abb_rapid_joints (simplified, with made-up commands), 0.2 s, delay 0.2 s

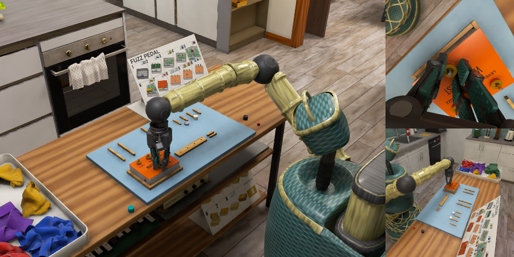R joints 126 5 84 94 -54 -85 -39, 564 247 84, 0 1 -100, 83 56 0, 20. Torso joints 280. Base. Camera -418 999 1080, 60 -56 -57, -68 -73 0
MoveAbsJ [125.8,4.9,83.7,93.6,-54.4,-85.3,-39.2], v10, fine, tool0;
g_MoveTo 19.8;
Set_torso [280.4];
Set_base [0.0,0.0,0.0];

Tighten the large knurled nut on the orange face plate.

MoveAbsJ [134.3,3.2,74.3,93.6,-45.5,-78.3,8.0], v200, fine, tool0;
g_MoveTo 10.2;
Set_base [0.0,0.1,0.0];
